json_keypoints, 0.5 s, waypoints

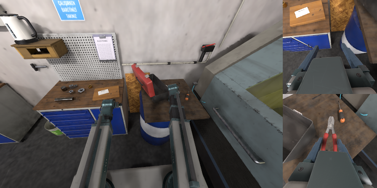R 705 -392 160, 45 -43 -78, -69 -72 0, 51. L 624 170 164, 64 0 -77, 0 -100 0, 80. Camera 45 -7 814, 73 -6 -68, -8 -100 0
{"right": {"points": [650.9, -339.8, 253.5, 729.5, -365.9, 159.6, 680.4, -417.2, 159.7]}, "left": {"points": [547.2, 170.4, 255.7, 624.3, 120.2, 163.8, 624.4, 220.2, 163.6]}}

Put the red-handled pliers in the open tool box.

{"right": {"points": [808.1, -294.8, 254.7, 887.1, -277.2, 161.1, 876.7, -337.3, 160.8]}, "left": {"points": [546.9, 170.4, 256.1, 624.0, 120.2, 164.2, 624.1, 220.2, 164.0]}}
